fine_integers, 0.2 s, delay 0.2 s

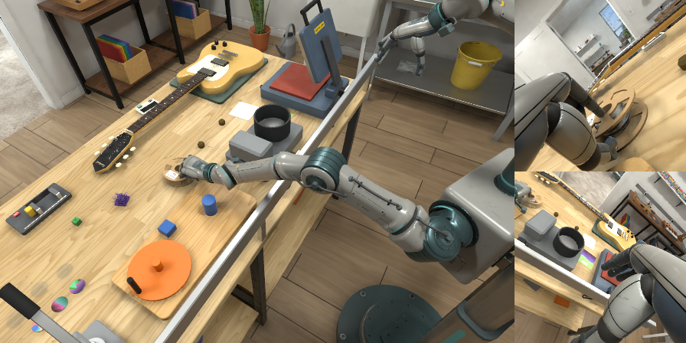R 433 0 1282, 0 0 -100, 94 33 0, 93, tips 15 -10 122, 21 103 119, 4 105 123, -13 105 119, -28 101 98. L 741 555 898, 47 25 -84, -74 -41 -54, 16, tips 16 -22 121, 16 -71 123, 6 -36 85, -9 -31 77, -18 -32 69. Camera -66 728 1782, 58 -32 -75, -53 -85 -4
43328,11,128203,-18210,-25582,-2,9310,1482,-972,12204,2128,10338,11906,394,10491,12290,-1256,10536,11947,-2838,10149,9843,74060,55516,89776,-22616,13432,-3971,1619,1553,-2230,12064,1583,-7107,12304,629,-3591,8512,-857,-3119,7716,-1794,-3194,6944

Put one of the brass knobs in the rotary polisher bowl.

43283,-11,128215,-18208,-25580,-5,9310,1481,-970,12205,2128,10337,11907,393,10490,12291,-1256,10535,11947,-2838,10148,9843,74546,55683,88980,-22580,13418,-4003,3207,1483,-1116,12249,1421,-8394,12292,630,-3611,8619,-857,-3119,7816,-1794,-3194,7044
